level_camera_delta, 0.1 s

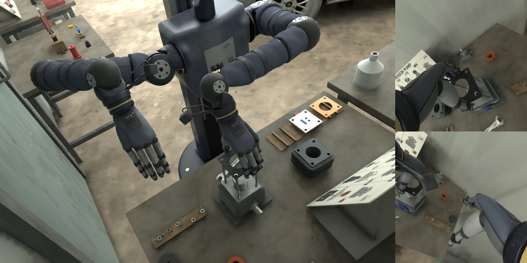R -200 560 444, 0 100 0, 52 0 -85, 96, tips 15 -12 123, 21 106 124, 4 106 125, -13 107 122, -28 104 102. L 3 674 479, -3 100 1, -54 -3 84, 82, tips 15 4 124, 21 -94 125, 4 -91 125, -13 -95 121, -27 -88 109. Base. Camera 894, -12 74 66, 99 16 0

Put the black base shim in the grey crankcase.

R500500500 L500501500500500500486t500495501i500502500m500502500r500501500l499497499
